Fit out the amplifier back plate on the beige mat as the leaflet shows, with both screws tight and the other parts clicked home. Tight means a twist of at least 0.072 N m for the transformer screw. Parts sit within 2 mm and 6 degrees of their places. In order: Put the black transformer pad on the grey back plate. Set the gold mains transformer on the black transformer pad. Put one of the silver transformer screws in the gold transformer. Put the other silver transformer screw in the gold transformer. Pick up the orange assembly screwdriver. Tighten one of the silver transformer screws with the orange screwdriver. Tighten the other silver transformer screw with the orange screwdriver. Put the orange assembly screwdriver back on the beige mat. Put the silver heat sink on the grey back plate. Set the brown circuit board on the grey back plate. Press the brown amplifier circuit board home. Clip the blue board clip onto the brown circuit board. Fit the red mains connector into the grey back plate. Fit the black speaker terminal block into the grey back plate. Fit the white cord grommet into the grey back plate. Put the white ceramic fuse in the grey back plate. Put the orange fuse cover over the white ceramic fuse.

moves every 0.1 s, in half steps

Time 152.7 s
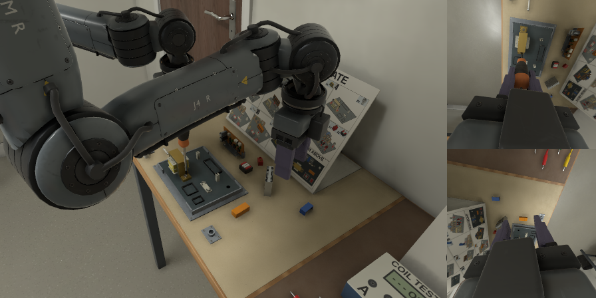C539 R531602361501600499440500420052e464550312 L478608406497600503586501551028e394551426

L500502503499516498500
L500504503499516498500
L500504500502516499500
L501502502502516499500
L501502502502516499500
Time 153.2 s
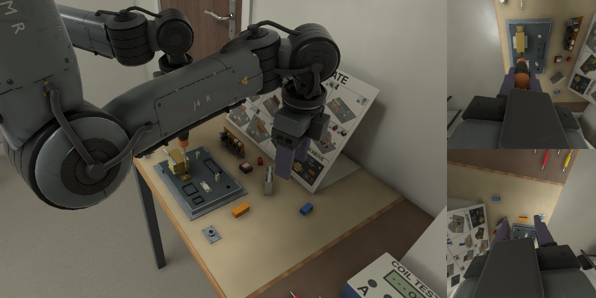C539 R531602361501600499440500420052e464550312 L478608406498600503593501537028e393551425

L501502502500516500500
L502502499500516500500
L500500500500496500500
hold
hold
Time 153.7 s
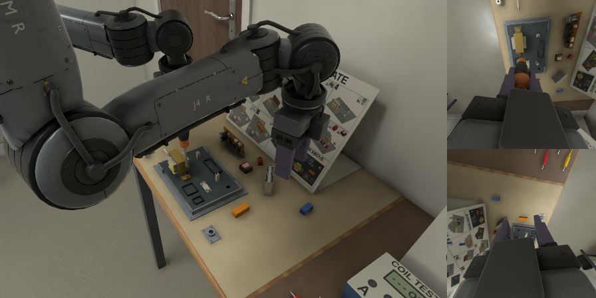C539 R531602361501600499440500420052e464550311 L478609406499600503595500531028e393551425

hold
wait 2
L500502500
L500504500
L500504500
L500504500
